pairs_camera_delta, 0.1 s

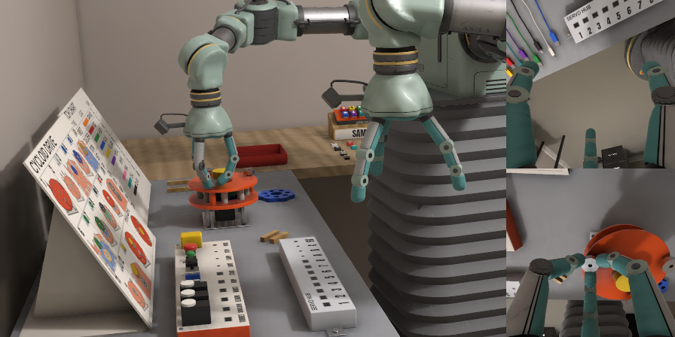R -83 22 1597, 6 97 24, 38 -24 89, 18, tips 0 -17 145, 14 9 145, -15 8 146. L 199 15 1112, 6 97 24, -21 -22 95, 142, tips 0 82 147, 71 -41 147, -71 -41 147. Base. Camera 494, -6 -97 -23

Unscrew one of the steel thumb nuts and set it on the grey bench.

R: position x=+0 y=+1 z=+0 rotation rx=-2.1 ry=-37.6 rz=-9.1 grip=-15 thumb thumb_x=+0 thumb_y=+14 thumb_z=-6 index index_x=-16 index_y=-12 index_z=-10 middle middle_x=+19 middle_y=-10 middle_z=-11 | L: position x=+0 y=+0 z=+0 rotation rx=+0.0 ry=+0.0 rz=-0.1 | base forward=+0 left=+0 turn_left=+0.0
